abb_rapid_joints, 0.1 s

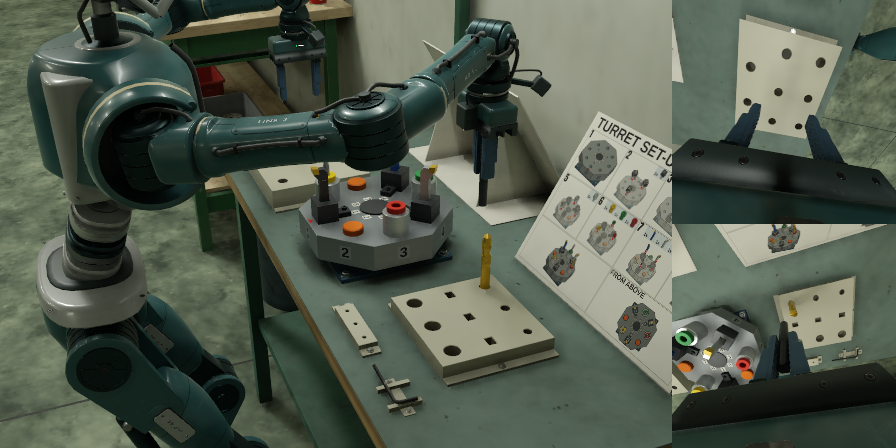R joints 100 37 -90 72 96 -98 36, 560 -241 239, 0 0 -100, 0 -100 0, 13. L joints 94 66 -83 108 95 -99 -48, 425 320 212, 0 0 -100, -100 1 0, 61. Torso joints 404. Base. Camera -49 -1308 798, 28 84 -47, 94 -34 -4
T_ROB_R: MoveAbsJ [99.9,36.5,-90.3,71.9,95.7,-97.8,36.0], vmax, fine, tool0;
T_ROB_R: g_MoveTo 13.5;
T_ROB_L: MoveAbsJ [93.9,66.2,-83.4,108.1,94.8,-99.2,-48.3], vmax, fine, tool0;
T_ROB_L: g_MoveTo 60.7;
Set_torso [403.9];
Set_base [0.0,0.0,0.0];

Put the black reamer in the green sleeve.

T_ROB_R: MoveAbsJ [101.8,28.9,-89.4,69.4,97.5,-99.4,41.4], vmax, fine, tool0;
T_ROB_R: g_MoveTo 6.0;
T_ROB_L: MoveAbsJ [94.0,66.2,-83.4,108.1,94.9,-99.3,-48.3], vmax, fine, tool0;
Set_torso [402.6];
Set_base [-0.2,0.0,0.0];
